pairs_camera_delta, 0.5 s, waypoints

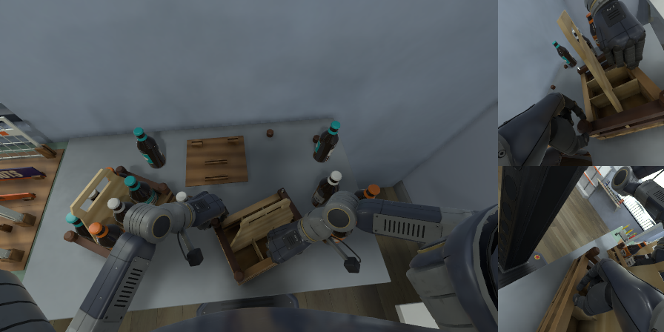R 86 235 658, -6 42 91, -89 39 -23, 0, tips 15 36 124, 16 58 125, 6 44 74, -9 40 67, -21 39 59. L -94 154 675, 1 49 87, -75 57 -32, 12, tips 11 -28 124, 21 -64 126, 7 -45 70, -10 -42 62, -22 -40 56. Base. Head -6 60. Camera 774, 0 -50 -87

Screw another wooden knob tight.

R: position x=+3 y=+4 z=+8 rotation rx=+0.1 ry=+0.6 rz=+0.0 grip=+4 thumb thumb_x=+0 thumb_y=-2 thumb_z=+1 index index_x=-1 index_y=+5 index_z=+1 middle middle_x=+0 middle_y=+0 middle_z=-1 ring ring_x=+0 ring_y=+0 ring_z=-1 little little_x=+0 little_y=+0 little_z=+0 | L: position x=+0 y=+0 z=+0 grip=+6 thumb thumb_x=+0 thumb_y=+5 thumb_z=+0 index index_x=-1 index_y=-4 index_z=+0 middle middle_x=+0 middle_y=+0 middle_z=-1 ring ring_x=+0 ring_y=+0 ring_z=-1 little little_x=+0 little_y=+0 little_z=+0 | base forward=+0 left=+0 turn_left=+0.0 | head pan=-0.1 tilt=+0.0
